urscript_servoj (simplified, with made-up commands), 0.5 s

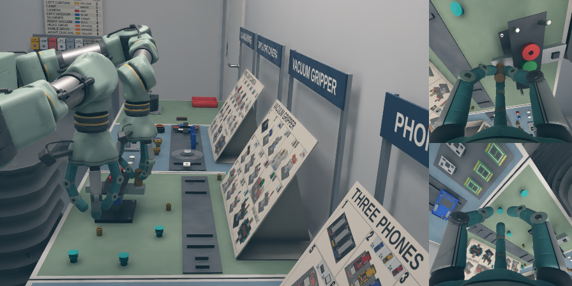R joints 103 59 -88 133 -115 116 113, 354 -255 149, 0 1 -100, -23 97 1, 29, tips 0 -23 146, 20 11 146, -19 12 147. L joints 107 19 -102 113 -106 93 -103, 410 33 110, 1 1 -100, -97 -23 -1, 14, tips 0 14 146, 13 -8 147, -14 -8 147. Torso joints 330. Base. Camera 504 -1087 523, 8 96 -28, 100 -7 4
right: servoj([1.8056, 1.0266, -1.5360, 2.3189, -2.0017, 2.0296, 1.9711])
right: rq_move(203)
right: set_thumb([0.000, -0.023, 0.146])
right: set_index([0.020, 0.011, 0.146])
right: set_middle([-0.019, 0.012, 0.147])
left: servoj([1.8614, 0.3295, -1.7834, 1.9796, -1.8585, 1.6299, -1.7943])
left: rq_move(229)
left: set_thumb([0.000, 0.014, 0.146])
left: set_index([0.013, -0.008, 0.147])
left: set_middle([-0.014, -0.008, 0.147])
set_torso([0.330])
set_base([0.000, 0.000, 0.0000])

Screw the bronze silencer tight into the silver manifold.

right: servoj([1.8057, 1.0266, -1.5362, 2.3181, -2.0018, 2.0296, 1.9705])
right: rq_move(202)
right: set_thumb([0.000, -0.022, 0.146])
left: servoj([1.9122, 0.3166, -1.8525, 1.9755, -1.7906, 1.5446, -2.7264])
left: rq_move(255)
left: set_thumb([0.000, 0.004, 0.141])
left: set_index([0.001, 0.000, 0.140])
left: set_middle([-0.001, -0.002, 0.140])
set_base([0.000, 0.000, -0.0004])
